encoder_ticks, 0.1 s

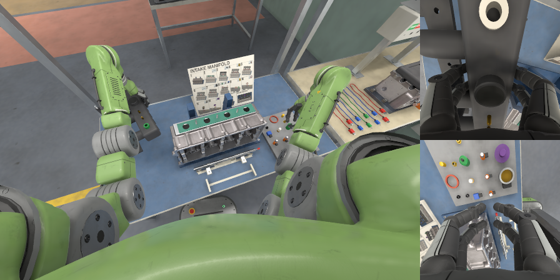R joints 37 -12 84 39 123 145 -93, 433 -457 229, 0 0 -100, -100 2 0, 12, tips 18 -14 147, 18 14 146, -18 14 147, -18 -14 147. L joints 9 26 49 36 125 142 -130, 622 279 244, 0 -2 -100, 42 -91 2, 63, tips 18 41 146, 18 -38 146, -18 -38 146, -18 40 146. Torso joints 720. Base. Camera 99 -8 826, 44 -7 -89, -14 -99 0
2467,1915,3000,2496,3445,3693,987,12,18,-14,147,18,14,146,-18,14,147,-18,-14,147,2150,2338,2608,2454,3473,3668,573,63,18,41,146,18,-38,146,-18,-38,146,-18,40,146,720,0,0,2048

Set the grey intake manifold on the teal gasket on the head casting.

2468,1914,2999,2498,3447,3692,987,12,18,-14,147,18,14,146,-18,14,147,-18,-14,147,2117,2360,2691,2390,3382,3765,575,48,18,6,136,18,14,123,-18,14,123,-18,-14,122,721,0,0,2048
